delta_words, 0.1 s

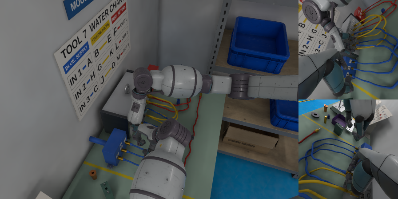R -49 870 651, 6 97 25, -43 25 -87, 1, tips 25 41 134, 27 69 135, 9 56 79. L -38 809 476, -36 91 -19, 47 0 -88, 12, tips 24 -35 134, 26 -81 135, 8 -54 93. Base. Camera 961, 0 73 68, 100 0 0

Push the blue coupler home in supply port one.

R left 4 away 1 close 1t501512496i504484489m500499500 L right 0 open 1t500500500i500500500m500500500 B500500500
